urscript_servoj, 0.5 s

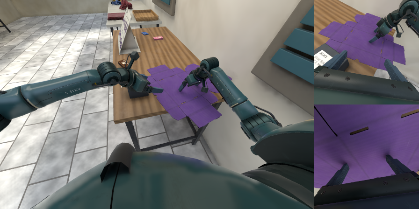R joints 35 36 -19 84 -138 83 2, 584 -341 798, 42 8 -91, -18 98 0, 110. L joints 79 23 -88 94 -108 35 10, 520 -103 917, 33 -74 -59, -91 -40 0, 110. Torso joints 329. Base. Head -14 49. Camera 104 -19 1254, 64 -16 -75, -25 -97 0
servoj([0.6129, 0.6255, -0.3331, 1.4644, -2.4136, 1.4550, 0.0302]) # right
rq_move(0) # right
servoj([1.3804, 0.3927, -1.5330, 1.6438, -1.8873, 0.6109, 0.1676]) # left
rq_move(0) # left
set_torso([0.329])
set_base([0.000, 0.000, 0.0000])
set_head([-0.2511, 0.8512])

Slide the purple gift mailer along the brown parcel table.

servoj([0.4340, 0.6949, -0.2643, 1.6934, -2.4091, 1.5020, 0.1399]) # right
servoj([1.3802, 0.3911, -1.5333, 1.6414, -1.8867, 0.6111, 0.1668]) # left
